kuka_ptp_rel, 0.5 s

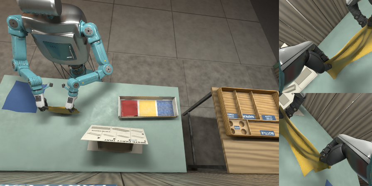R joints 43 13 -45 98 7 -78 39, 562 -57 910, 15 2 -99, 98 15 16, 0, tips 16 32 124, 22 46 124, 4 46 125. L joints 43 26 -45 103 16 -75 40, 563 127 912, 15 -2 -99, -98 15 -15, 0, tips 16 -30 124, 20 -45 124, 4 -45 125. Torso joints 325. Base. Camera 936 499 2076, -42 11 -90, -1 99 13

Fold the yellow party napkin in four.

R: PTP_REL {A1 1.63, A2 0.08, A3 1.01, A4 3.76, A5 0.29, A6 -3.74, A7 -0.56}
L: PTP_REL {A1 1.74, A2 0.55, A3 1.53, A4 3.72, A5 1.16, A6 -3.59, A7 -0.22}
L: GRIP(0.0)
